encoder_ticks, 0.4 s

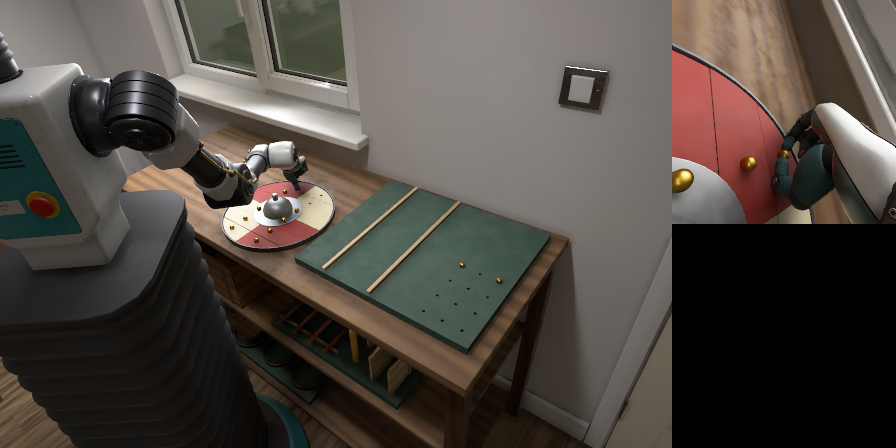R joints 31 5 47 4 -35 -17, 615 -299 12, 12 -19 -97, 98 18 9, 3, tips 17 33 106, 18 57 108, 6 45 63, -10 43 56, -22 41 51. Torso joints 460. Base. Camera -666 -513 814, 79 7 -60, 0 -99 -11
2401,2108,2587,2098,1651,1849,3,17,33,106,18,57,108,6,45,63,-10,43,56,-22,41,51,460,0,0,2048

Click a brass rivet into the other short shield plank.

2391,2109,2614,2097,1630,1852,0,18,39,104,20,50,104,6,45,63,-10,43,56,-21,41,52,460,0,0,2048
